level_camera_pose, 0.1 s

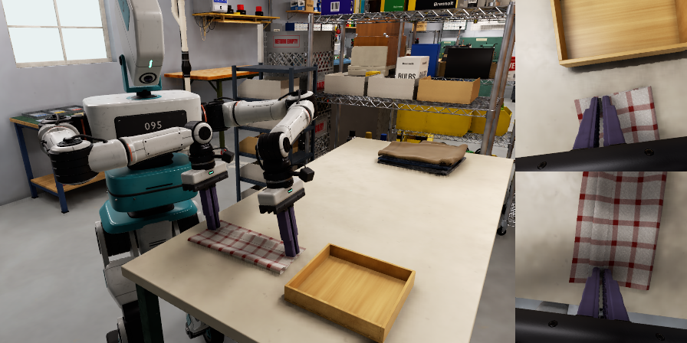R -130 483 909, 11 99 -9, -59 0 -81, 6. L 76 483 772, 17 98 -13, -58 0 -81, 7. Base. Camera 499, -1 34 94, 100 2 0
R467621477511599491441500419006 L519621443517598487442500419007 B500500500

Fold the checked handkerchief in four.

R468621477511599491441500419028 L519621443517598487441500419028
